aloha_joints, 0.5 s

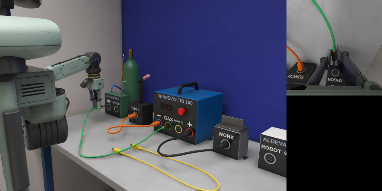R joints -82 99 78 77 -97 -99 -3, 674 405 102, 8 -1 -100, -11 99 -1, 15. Torso joints 599. Base. Camera -45 -698 450, 67 71 -22, 72 -69 0
[-1.434, 1.723, 1.362, 1.336, -1.685, -1.726, -0.044, 0.12, 0.599, 0.000, 0.000, 0.000]

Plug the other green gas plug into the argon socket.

[-1.253, 1.680, 1.416, 1.068, -1.610, -1.671, 0.168, 0.00, 0.598, 0.000, 0.000, 0.000]
